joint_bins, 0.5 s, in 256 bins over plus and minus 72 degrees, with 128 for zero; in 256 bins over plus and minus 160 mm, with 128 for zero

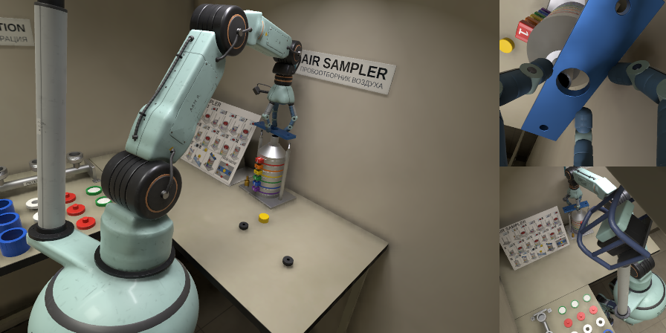R joints 8 22 72 1 76 17, 532 -71 261, -1 -1 -100, 91 -42 0, 53, tips 0 -38 147, 28 18 146, -29 18 146. Torso joints 202. Base. Camera -434 -408 586, 82 36 -43, 44 -89 10

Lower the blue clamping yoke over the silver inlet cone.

130 126 135 128 124 126 69 128 128 128 128 128 128 128 128 128 128 128 128 128
